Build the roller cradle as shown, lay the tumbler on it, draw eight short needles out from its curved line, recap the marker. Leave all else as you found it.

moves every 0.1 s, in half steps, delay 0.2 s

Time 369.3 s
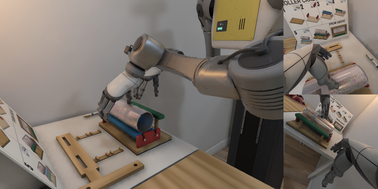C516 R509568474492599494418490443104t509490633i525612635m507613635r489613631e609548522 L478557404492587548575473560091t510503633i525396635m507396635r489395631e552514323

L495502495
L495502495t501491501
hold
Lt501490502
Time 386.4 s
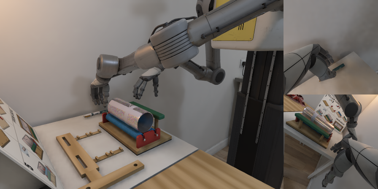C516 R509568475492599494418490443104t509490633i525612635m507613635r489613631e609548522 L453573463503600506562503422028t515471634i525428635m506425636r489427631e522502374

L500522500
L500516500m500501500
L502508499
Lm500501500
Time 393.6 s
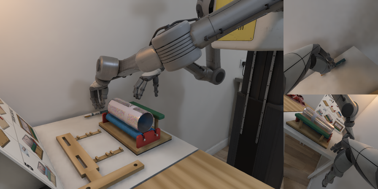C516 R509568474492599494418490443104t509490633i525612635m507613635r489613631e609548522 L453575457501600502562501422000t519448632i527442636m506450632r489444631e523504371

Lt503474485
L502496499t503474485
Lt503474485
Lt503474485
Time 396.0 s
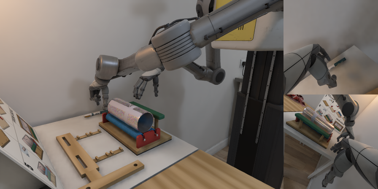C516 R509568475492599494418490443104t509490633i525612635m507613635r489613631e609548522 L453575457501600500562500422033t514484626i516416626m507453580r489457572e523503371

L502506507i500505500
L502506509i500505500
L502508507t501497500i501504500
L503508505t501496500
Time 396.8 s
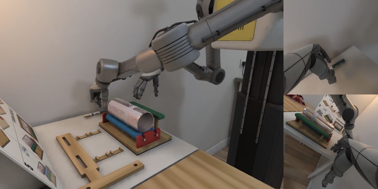C516 R509568475492599494418490443104t509490633i525612635m507613635r489613631e609548521 L452579460501600500562500422014t516471622i518429624m507453580r489457572e524505376

Lm500500501r500500501
Li500499500
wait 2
L500498500
L498500501
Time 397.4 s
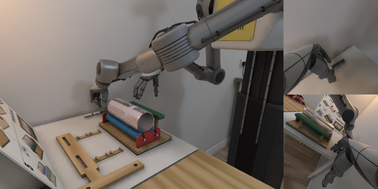C516 R509568475492599494418490443104t509490633i525612635m507613635r489613631e609548521 L452579460501600500562500422011t516469622i518429624m507453581r489457572e524505377

L497504503500500502500
L499506504
L500508502
L500508500
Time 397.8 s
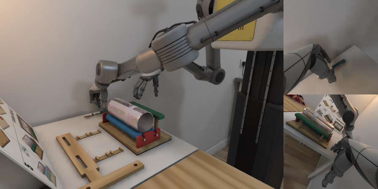C516 R509568475492599494418490443104t509490633i525612635m507613635r489613631e609548521 L451580461500600500562500422011t516469622i518429623m507453581r489457572e524505378

L502510500
L504510501e497494512
L502510499
L502508499e496492509
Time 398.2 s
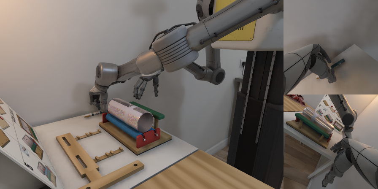C516 R509568475492599494418490443104t509490633i525612635m507613635r489613631e609548521 L451583461500600500562500422011t516469622i518429623m507453581r489457572e524506381

L502506500
L502502499
hold
hold
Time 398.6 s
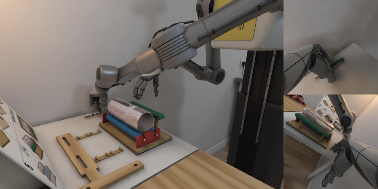C516 R509568475492599494418490443104t509490633i525612635m507613635r489613631e609548521 L451585461500600500562500422011t516469622i518430623m507453580r489457572e524504382

hold
L502498499
L502500499
L505502497i499500500
L505502497
L502502499
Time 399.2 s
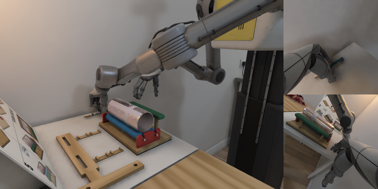C516 R509568475492599494418490443104t509490633i525612635m507613635r489613631e609548521 L451585461500600500562500422011t516469622i518429623m507453580r489457572e524505382

hold
L502500499
hold
hold
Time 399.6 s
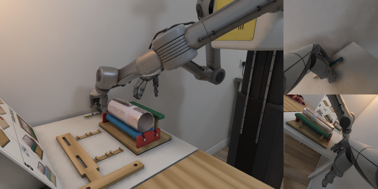C516 R509568475492599494418490443104t509490633i525612635m507613635r489613631e609548521 L451586461500600500562500421011t516469622i518429624m507453580r489457572e524505383

L503500497
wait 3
Li500500501
hold
hold
Lt500497500i500503500
Lt501495500i501505500
Lt501495500
L504500499t501495500i500505500
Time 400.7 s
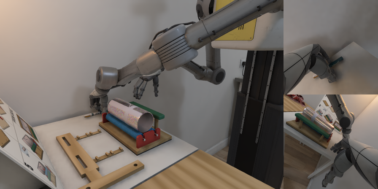C516 R509568475492599494418490443104t509490633i525612635m507613635r489613631e609548521 L451586461500600500562500422009t517468622i518430624m507453580r489457572e524505383

Lt501495500i500504500
Lt501495500i500504501
Lt500499499i500500501
Lt500497499i500503499m500500499r500500499
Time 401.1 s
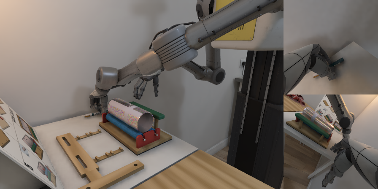C516 R509568475492599494418490443104t509490633i525612635m507613635r489613631e609548521 L451586461500600500562500422001t518462623i519435623m507453580r489457572e524505383

Lt501495498i501504498m500500496r500500497
Lr500500497
Li501505498m500500496r500500497
L502496499m500500497r500500497
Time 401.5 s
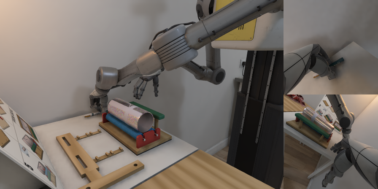C516 R509568475492599494418490443104t509490633i525612635m507613635r489613631e609548521 L451586461500600500562500422000t518461622i519436623m507453578r489456570e524505383

L502490499t500496499m500500497r500500497
L502484500m500500497r500500497e488482497
L502478500
L504478499m500499497r500499497e487480493
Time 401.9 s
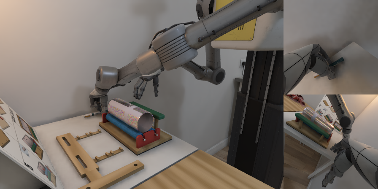C516 R509568475492599494418490443104t509490633i525612635m507613635r489613631e609548521 L451586461500600500562500422000t518461622i519436623m507453574r489456566e524505382

L505480497
L505482495
L505480495t500495498r500498499
L505482495
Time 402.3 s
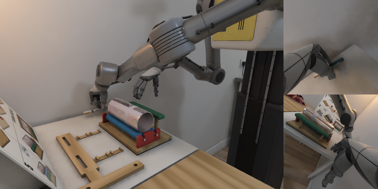C516 R509568475492599494418490443104t509490633i525612635m507613635r489613631e609548521 L451582461500600500562500422000t518461622i519436623m507452570r489456563e522501380

hold
hold
hold
hold
Rt500501500i500499500m500499500r500499500 L505486497502498499500
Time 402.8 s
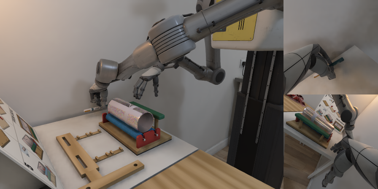C516 R509568475492599494418490443104t509490633i525612635m507613635r489613631e609548521 L451579460500600500562500422000t518461622i519436623m507452570r489454562e521500377

Rt501505501i500495501m500495500r500495500 L508472492504496499500
Rt501506500i500495500 L513456489511492498500
Rt501506500i500495500m500494500r500495500 L516446485515490499500
Rt501504500i500496500m500495500r500495500 L517440481517488498500
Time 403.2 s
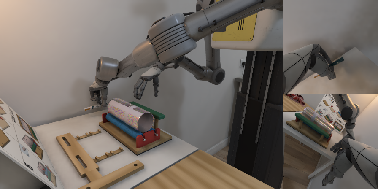C516 R509568475492599494418490443099t509493634i525609636m506610635r489610631e609548522 L452575460500600503564502423000t518461622i519436623m507452570r489454562e521499375

Rt501505500i500495500m500494500r500494500 L517440480519486497500
Rt501506500i500495500m500495500r500495500 L517444480521486497500
Rt501505500i500495500m500494500r500494500 L519450480521486497500
Rt501505500i500495500m500495500r500495500 L519454480523486497500
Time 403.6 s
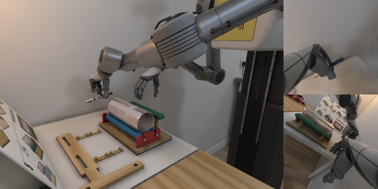C516 R509568474492599494418490443086t510500634i525602636m506603635r489603631e609548522 L455562456501599516571511431000t518461622i519436623m507452570r489454562e523500361

Rt501505500i500494500m500494500r500494500 L517458480526484496500e529526456
Rt501505500i500492500m500495500r500495500 L517462481526484496500
Rt501506500i500495500m500494500r500494500 L516466483523484497500
Rt501505500i500495500m500493500r500495500 L515468481523482497500
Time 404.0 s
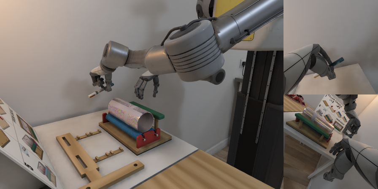C516 R509568475492599494418490443072t511507634i525595635m506596635r489596631e609548522 L458553453500594533579520442000t518461622i519436623m507452570r489454562e529505350

R502498499t501506500i500494500m500494500r500494500 L516468483525482498500
R501496494496502499500t501507500i500492500m500493500r500492500 L519468482525484498500
R500494490492504498500t501504500i500495500r500495500 L519468482526484496500
R500490482486506497500t501503500i500495500m500495500r500495500 L516468483526484496500
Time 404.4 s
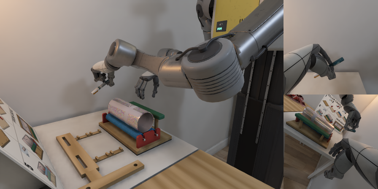C516 R509568474492599493418490443057t513514634i525587636m506588635r489589631e609548522 L461545450497587549586528457000t518461622i519436623m507452570r489454562e537514344

R501486478480508497500t500503501m500496500r500496500 L516468483523484497500
R500486475476510496500t501503501e501502496 L519468482523482497500
R501486471475510494500t500504500i500497500e498498510 L521470482525482498500
R501484469473510493500t501515497i500491498m500495499 L518476484525484498500
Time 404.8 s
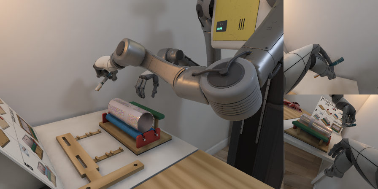C516 R509566470494598482415485449047t513518634i525581636m506581635r489582631e609549519 L464538446492577563591531474000t518461622i519436623m507452570r489454562e547524342

R501484471472510495500t500501500i500501500m501500500e506498501 L518480484523484497500
R500484473472512495500i500503500m500501500e503498511 L521484482523482497500
R498482473472512495500 L520484484523482497500
R496480476472510495500e500500500 L520486484525484498500
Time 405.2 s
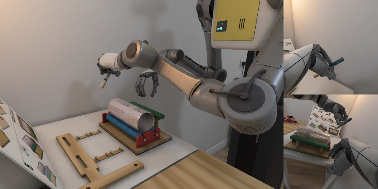C516 R509562463496593463411480460037t514526634i525578635m507579635r489581631e610549519 L468532443484565574594532491000t518461622i519436623m507452570r489454562e559534344

R494480476472510495500e495496511 L521486482525484498500
R494480476475510494500 L521488482523482497500
R493478478475512494500e500500498 L522486485523482499500
R495478478472512495500e503498505 L522486487525484500500
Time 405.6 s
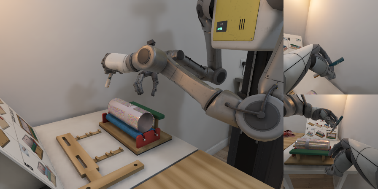C516 R507558456496583445407477472043t514521634i525580635m506581635r489581631e610548520 L471529439476551583595530510000t518461622i519436623m507452570r489454562e572544351

R495480478472510495500 L520486486525484498500
R493482480472510495500e504500493 L520488484523482497500
R490480481472512495500e502498500 L522486485523482497500
R490480483472512495500 L522486485523482497500
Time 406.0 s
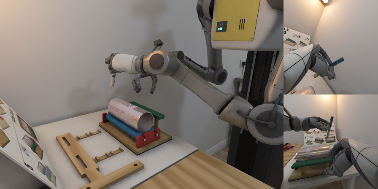C516 R505553451494571430404476484043t514521634i525580635m506581635r489581631e611549519 L475526436465536587593525527000t518461622i519436623m507452570r489454562e585552361

R487480485472512495500e500502492 L520490486523484497500
R487482485475510494500e498500501 L520490484525484498500
R489484485475510494500e498500501 L520492484525482498500e554504567
R489484487472512495500e501502496 L522492485523482497500e549502559
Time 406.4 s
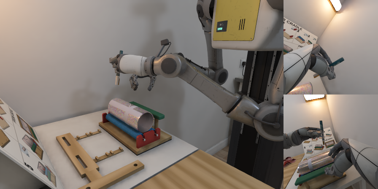C516 R502548447490555417402478498043t514521634i525580635m506581635r489581631e611549519 L479523432455522587589517542000t518461622i519436623m507452570r489454562e598555375

R489482487472512495500e501502494 L522492485523484497500e545500552
R489484487472512495500e500502492 L522494485523484499500e542496545
R488486491474512496500e500502492 L519496488519486498500e536496538
R487486493475510494500e500502492 L515498491515490499500
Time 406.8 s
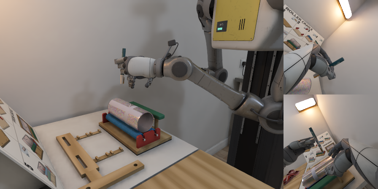C516 R499544443485538409402483509043t514521634i525580635m506581635r489581631e611549518 L483521429444507583583506556000t518461622i519436623m507452570r489454562e609556388

R485486494473510493500e499502487 L510498494510494500500e518496519
R484486496472512495500e500504484 L505498497506496499500
R484488496474512496500
R487490495475510494500
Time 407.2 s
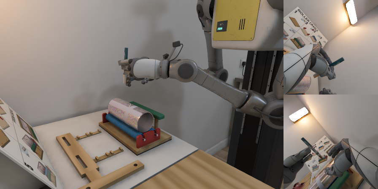C516 R495540442479519404402491520043t514521634i525580635m506581635r489581631e611549517 L485520427439500579579500561000t518461622i519436623m507452570r489454562e615555394

R489488495479508495500
R493492496484508498500
R497496497488506497500
R500496500
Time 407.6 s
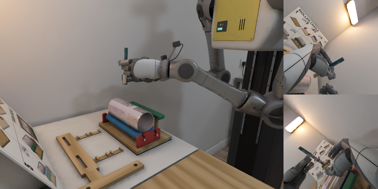C516 R491538441472503404404498528043t514521634i525580635m506581635r489581631e611551511 L485520427438500579579499562000t518461622i519436623m507452570r489454562e616555395

hold
L502498499
hold
R503498497
R499498494500500502500
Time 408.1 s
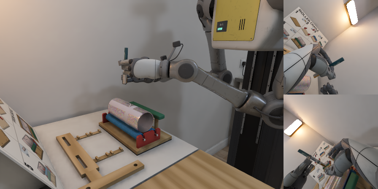C516 R491537441470500404404501530043t514521634i525580635m506581635r489581631e612551508 L485520427438500579579499562000t518461622i519436623m507452570r489454562e616555395

R497498489499500504500
R493498480497500503500
R490496473497500503500
R491494471499500506500
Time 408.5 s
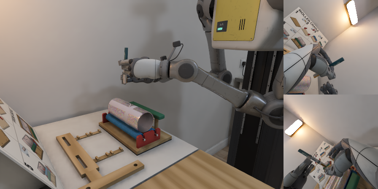C516 R490537440470499404404500530043t514521634i525580635m506581635r489581631e612551507 L485520427438500579579499562000t518461622i519436623m507452570r489454562e616555395

R490494473499500506500
R492496473
R495496472498500501500
R493498471 Lt501496499
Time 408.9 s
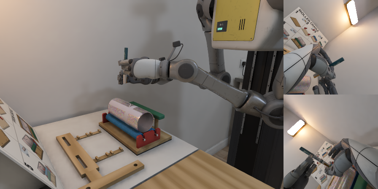C516 R487536434471497404405497530043t514521634i525580635m506581635r489581631e608553502 L485520427438500579579499562000t518461622i519436623m507452570r489454562e616555395

R492498473
R497498479
R499498485
hold
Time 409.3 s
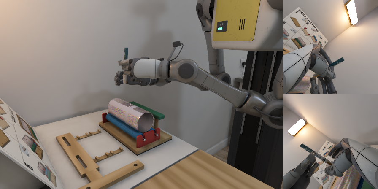C516 R485536428471495405405496530043t514521634i525580635m506581635r489581631e606554496 L485520427438500579579499562000t518461622i519436623m507452570r489454562e616555395

hold
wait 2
R500500498t500503500i500499500m500499500r500498500
R500502498t501505500i500496500m500495500r500495500
R502502500t501506500r500495500
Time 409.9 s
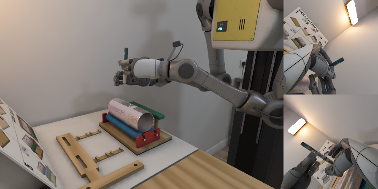C516 R485536427471495405405497530043t514521634i525580635m506581635r489581631e606554494 L485520427438500579579499562000t518461622i519436623m507452570r489454562e616555395

R502502500t501505500i500496500m500495500r500495500
Ri500496500m500496500r500496500
Rt500503499i500499500m500499500
Rt501512497i500494499m500497499r500496500
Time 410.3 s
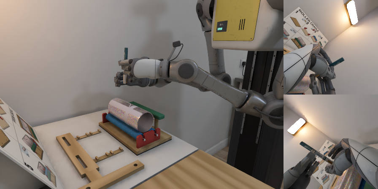C516 R485537426471496405405497530032t515527634i525576635m506576635r489576631e605554495 L485520427438500579579499562000t518461622i519436623m507452570r489454562e616555395

Rt500502500i500498500m500498500r500498500
Rt500501501i500497501m500496501r500497500
Ri500498501m500497501
Rt500509498i500495499m500497499
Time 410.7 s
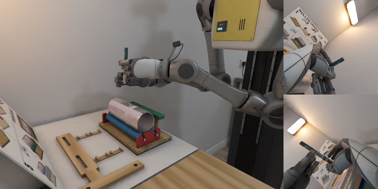C516 R485537426471496405405497530020t516535633i525571635m506572635r489571631e605554495 L485520427438500579579499562000t518461622i519436623m507452570r489454562e616555395

Rt500499500i500498500m500499500
Rt500499500i500498500m500498500r500498500
Rt500500501i500497500m500496500r500495500
Ri500495500m500495500
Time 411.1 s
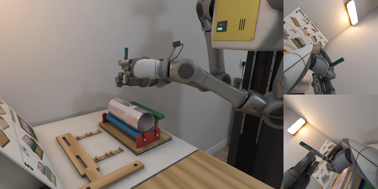C516 R485537426471495405405497530015t516537633i525568635m506569635r489570631e605554495 L485520427438500579579499562000t518461622i519436623m507452570r489454562e616555395

Rt501503500i500495500m500495500r500495500
Rt501504500i500496500m500495500r500495500
Ri500497500m500495500r500495500
Rt500499500i500500499m500497500r500495500
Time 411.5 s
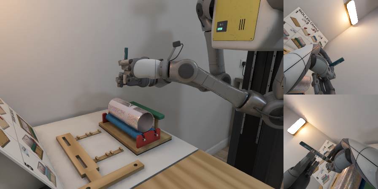C516 R485537426471495405405497530011t516536634i525564636m506564635r489564631e605554495 L485520427438500579579499562000t518461622i519436623m507452570r489454562e616555395

Rt501512496i499493497m500497498r500496500
Rt503525490i498486495m500494496
Rt504534485i497482493m500492495
Rt503531486m500491496
